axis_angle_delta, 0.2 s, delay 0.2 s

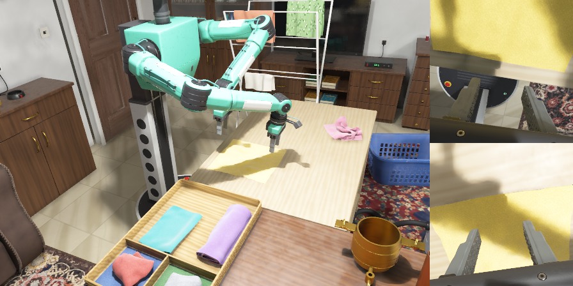R 653 -105 886, -10 1 -99, 1 -100 -1, 54. L 395 -101 918, -10 0 -99, 1 -100 0, 54. Base. Camera 1076 -1330 1668, -44 74 -51, 88 47 -7

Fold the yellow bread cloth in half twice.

right position: 0.2 0.4 -3.5; rotation: -0.05 -0.98 -0.18 4.5
left position: -0.4 0.0 -6.0; rotation: -0.04 -0.98 -0.20 4.5
base: 0.0 0.0 0.0
